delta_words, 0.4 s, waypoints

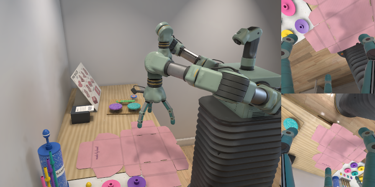R 126 347 1153, 0 100 0, 20 0 -98, 142, tips 0 -79 147, 68 40 147, -68 40 147. L 54 430 776, 0 100 0, -19 0 98, 142, tips 0 79 147, 69 -40 147, -69 -40 147. Base. Camera 677, 0 38 93, 100 1 0

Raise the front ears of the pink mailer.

R down 60 tipnear 4 ccw 29 tipleft 1 close 33t500515500i484490500m516490500 L right 10 down 50 near 40 tipaway 6 ccw 21 close 34t500485500i482511500m518511500 B500500501
